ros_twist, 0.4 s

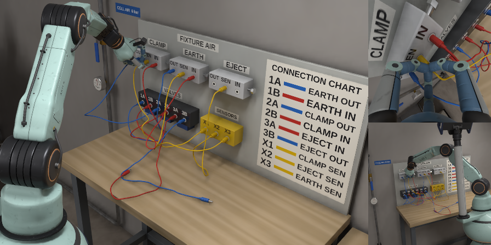R 636 349 320, 70 -3 -71, -71 -3 -70, 1, tips 0 -9 130, 7 1 133, -9 1 133. Base. Camera -397 -860 880, 64 61 -46, 69 -72 0

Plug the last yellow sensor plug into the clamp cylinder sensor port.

twist: {linear: {x: 0.000, y: 0.000, z: 0.000}, angular: {x: 0.00, y: 0.00, z: 0.00}}
gripper: {position: 0.020}
thumb: {thumb_x: 0.000, thumb_y: -0.032, thumb_z: 0.010}
index: {index_x: 0.051, index_y: 0.031, index_z: 0.019}
middle: {middle_x: -0.048, middle_y: 0.029, middle_z: 0.019}
cmd_vel: {linear: {x: -0.001, y: 0.000}, angular: {z: 0.002}}
